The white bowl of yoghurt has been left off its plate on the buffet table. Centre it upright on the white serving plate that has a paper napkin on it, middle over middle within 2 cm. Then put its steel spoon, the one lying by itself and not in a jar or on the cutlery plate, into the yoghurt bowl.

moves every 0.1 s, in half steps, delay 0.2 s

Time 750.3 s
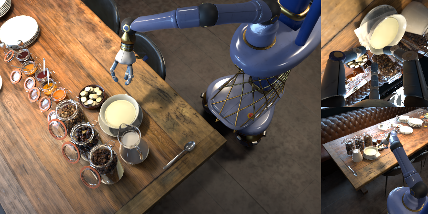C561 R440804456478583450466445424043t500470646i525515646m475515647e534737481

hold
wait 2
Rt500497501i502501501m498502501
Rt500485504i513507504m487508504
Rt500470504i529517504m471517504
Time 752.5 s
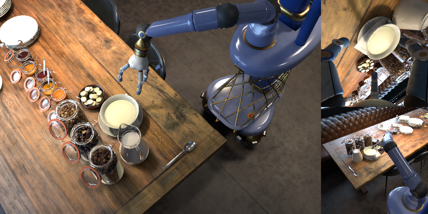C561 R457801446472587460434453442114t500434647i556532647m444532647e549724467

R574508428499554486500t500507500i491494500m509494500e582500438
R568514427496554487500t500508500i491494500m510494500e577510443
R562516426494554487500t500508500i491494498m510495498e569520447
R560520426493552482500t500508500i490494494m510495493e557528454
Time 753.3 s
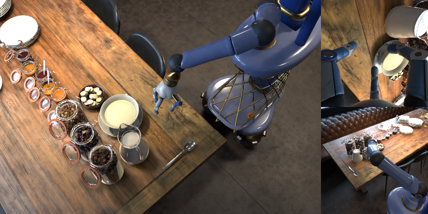C561 R485807416472593475404474511065t500452647i532518640m469518639e579724445

R535538421484542467500t500512487i493496498m504497499e482542485
R531544420486542465500t500511491i496498499m504498499e476550487
R527548418488544465500t500509495i497498500
R523548417488542465500t500507499i499499500
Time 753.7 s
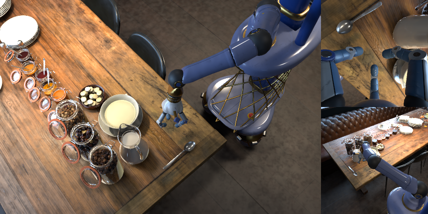C561 R493815399486594470409500542040t500467636i522513633m477513633e578732441

R520546422490538468500t500505500
R517542430493534472500t500495502i496498498m504498498
R514532446494526479500t500502499i499500500m501499500
R509522463495518485500
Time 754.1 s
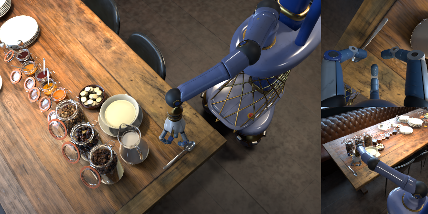C561 R498825382500594467429523566032t500475633i521512633m479512632e570745439

R503510482497510491500i502501501
hold
R500500500498500500500
hold
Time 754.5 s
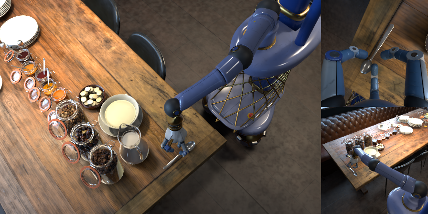C561 R500829375505594465440531574030t500476632i520512633m480511632e564754440

hold
R498498500
hold
R498506500
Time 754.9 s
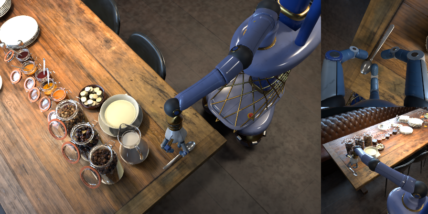C561 R500829375505593464439531573030t500476632i520512633m480511632e564754440

R498518498
R497532495
R497546495
R499548496500500498500
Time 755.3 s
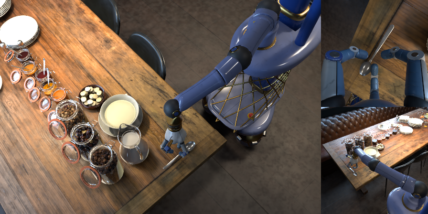C561 R499833375505593464439531573030t500476632i520512633m480511632e563757440

R498540498
R500530500
R500522500
R500516500
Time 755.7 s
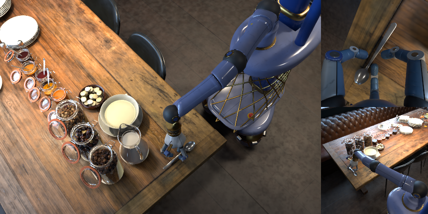C561 R499841374506593465440531573030t500476632i520512633m480511632e560762441

R498514500
R500510500
hold
Rm499501501
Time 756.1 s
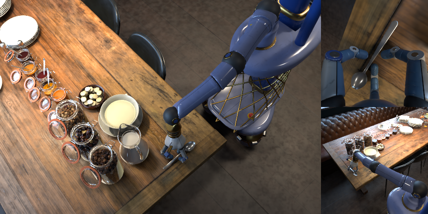C561 R499844374506593465440531573030t500476632i520512633m481511632e560765442

hold
R500502500
R500504500t500505501i495497500m504498501
hold
R500506498
Rt500504500i495497500m505498500
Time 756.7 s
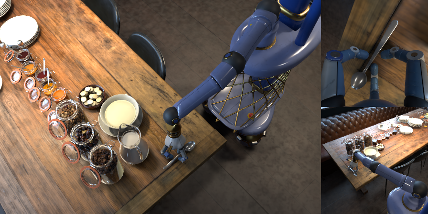C561 R499844374506593465440531573026t500479633i519511633m482510632e560765442

Rt500504500i495497500m504498500
R500506498t500504500i495497500m504498500
R500506498t500504499i495497499m504498500
Rt500505500i495497500m504499501
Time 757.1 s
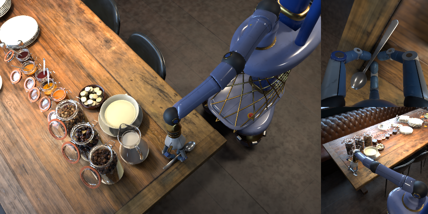C561 R499845374506594465440531573013t500485633i512507633m487507632e559765442

R501506496t500500499i499500500m504499501
R501508496t500500499i499499499m500501500
Rt500507495i492494493m508496493
Rt500514490i484489485m515491486
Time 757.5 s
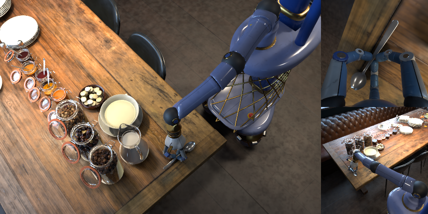C561 R499845374506593465440531573008t500485633i509506633m490505633e559766442

Rt500518486i480487480m519489481
Rt500515489i485490486m515491487
Rt500515490i486491487m514493488
Ri485490487m515492488
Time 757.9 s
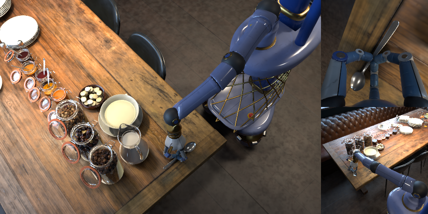C561 R499845373506593464440532573002t500487632i505504629m493503629e559766442

Rt500515489i485490486m515492487
Rt500516488i484490485m516491486
hold
Rt500517487i483489483m517491484
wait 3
